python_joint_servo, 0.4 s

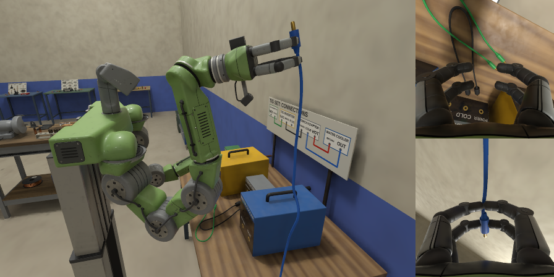R joints 31 48 75 70 145 109 57, 480 -435 879, 84 -50 21, 50 86 3, 0, tips 18 -9 132, 18 6 131, -18 12 129, -18 -14 130. L joints 3 -33 88 58 59 -147 -13, 443 217 137, 0 1 -100, -34 94 0, 37, tips 19 26 131, 18 -27 130, -18 -26 131, -18 26 131. Torso joints 747. Base. Camera 199 -861 877, 20 92 -35, 98 -22 -2
right.servo_j([0.542, 0.834, 1.304, 1.218, 2.538, 1.906, 0.993])
right.gripper.move(0.000)
right.move_thumb(0.018, -0.009, 0.132)
right.move_index(0.018, 0.006, 0.131)
right.move_middle(-0.018, 0.012, 0.129)
right.move_ring(-0.018, -0.014, 0.130)
left.servo_j([0.052, -0.583, 1.532, 1.018, 1.035, -2.572, -0.234])
left.gripper.move(0.037)
left.move_thumb(0.019, 0.026, 0.131)
left.move_index(0.018, -0.027, 0.130)
left.move_middle(-0.018, -0.026, 0.131)
left.move_ring(-0.018, 0.026, 0.131)
torso.move(0.747)
base.move(0.000, 0.000, 0.000)

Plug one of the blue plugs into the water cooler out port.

right.servo_j([0.541, 0.835, 1.306, 1.218, 2.536, 1.908, 0.992])
right.move_thumb(0.018, 0.012, 0.114)
right.move_index(0.018, -0.025, 0.103)
right.move_middle(-0.018, -0.015, 0.108)
right.move_ring(-0.018, 0.016, 0.108)
left.servo_j([0.053, -0.584, 1.533, 1.020, 1.036, -2.572, -0.235])
left.move_thumb(0.019, 0.027, 0.131)
left.move_index(0.018, -0.027, 0.131)
left.move_middle(-0.018, -0.027, 0.131)
base.move(0.001, -0.013, 0.000)
